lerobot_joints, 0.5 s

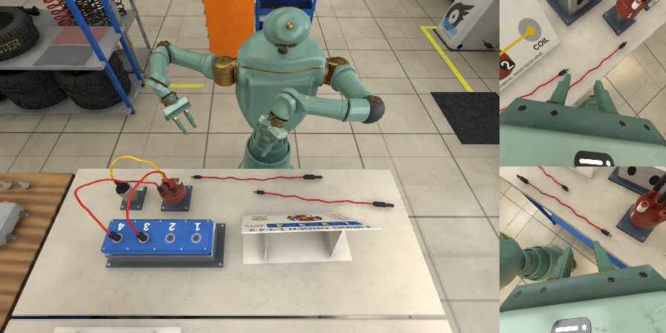R joints 101 121 -79 134 143 -78 -15, 312 -386 205, 44 47 -76, 74 -67 0, 38. L joints 111 13 -85 110 104 -85 74, 435 -93 225, 33 -42 -84, -79 -61 0, 44. Torso joints 293. Base. Camera 980 -139 957, -54 1 -84, 0 100 1
{"right_j1.pos": 100.6, "right_j2.pos": 121.4, "right_j3.pos": -79.2, "right_j4.pos": 134.4, "right_j5.pos": 143.1, "right_j6.pos": -77.9, "right_j7.pos": -15.3, "right_grip.pos": 35, "left_j1.pos": 110.8, "left_j2.pos": 12.9, "left_j3.pos": -84.8, "left_j4.pos": 110.4, "left_j5.pos": 103.7, "left_j6.pos": -84.6, "left_j7.pos": 74.0, "left_grip.pos": 40, "t1.pos": 293.3, "forward.pos": 0.0, "left.pos": 0.0, "turn_left.pos": 0.0}

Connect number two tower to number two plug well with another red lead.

{"right_j1.pos": 88.6, "right_j2.pos": 91.8, "right_j3.pos": -65.4, "right_j4.pos": 135.9, "right_j5.pos": 132.8, "right_j6.pos": -93.8, "right_j7.pos": 16.7, "right_grip.pos": 35, "left_j1.pos": 110.2, "left_j2.pos": 25.7, "left_j3.pos": -87.7, "left_j4.pos": 105.3, "left_j5.pos": 127.0, "left_j6.pos": -97.6, "left_j7.pos": 47.8, "left_grip.pos": 40, "t1.pos": 293.3, "forward.pos": 0.0, "left.pos": 0.1, "turn_left.pos": 0.0}
